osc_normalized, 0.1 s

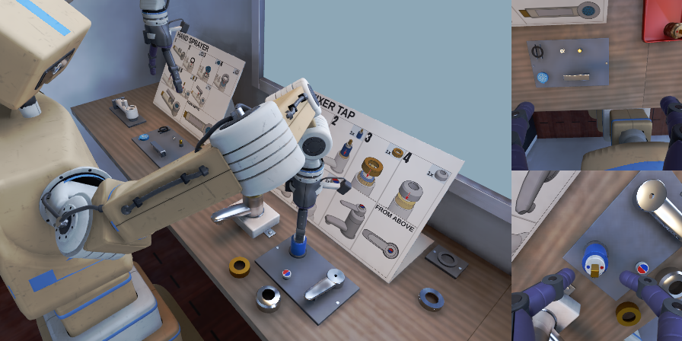R 407 -371 96, 0 0 -100, -76 -65 0, 46, tips 0 -31 146, 0 31 147. L 382 147 271, 0 0 -100, 0 -100 0, 126, tips 0 75 146, 0 -74 147. Base. Camera -17 -727 677, 50 61 -62, 77 -64 0

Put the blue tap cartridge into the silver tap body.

[-0.002, 0.004, -0.033, 0.000, 0.000, 0.000, 0.40, 0.000, 0.006, 0.000, 0.000, -0.012, -0.003, 0.000, 0.000, 0.000, 0.000, 0.000, 0.000, -1.00, 0.000, 0.000, 0.000, 0.000, 0.000, 0.000, 0.000, 0.000, 0.000]
